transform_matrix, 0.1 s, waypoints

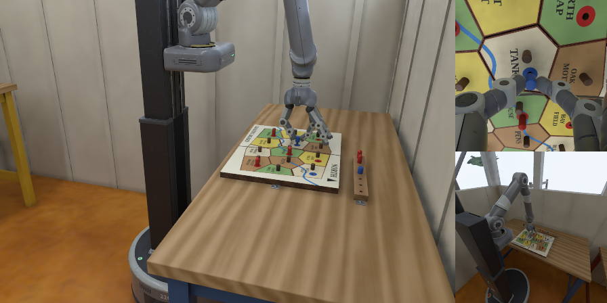R 470 -95 58, 2 -3 -100, 100 -5 3, 10, tips 0 -18 175, 30 105 172, 0 15 178, -30 99 175. Base. Camera 586 -1352 517, -27 88 -39, 96 29 1
matrix: 0.055 0.998 0.024 0.470 0.998 -0.054 -0.028 -0.095 -0.027 0.026 -0.999 0.058; gripper: 0.010; thumb: 0.000 -0.018 0.175; index: 0.030 0.105 0.172; middle: 0.000 0.015 0.178; ring: -0.030 0.099 0.175
base: 0.000 0.000 0.000

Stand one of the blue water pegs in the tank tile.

matrix: 0.055 0.998 0.024 0.469 0.998 -0.054 -0.028 -0.095 -0.027 0.026 -0.999 0.055; gripper: 0.000; thumb: 0.000 -0.007 0.171; index: 0.030 0.110 0.169; middle: 0.000 -0.003 0.171
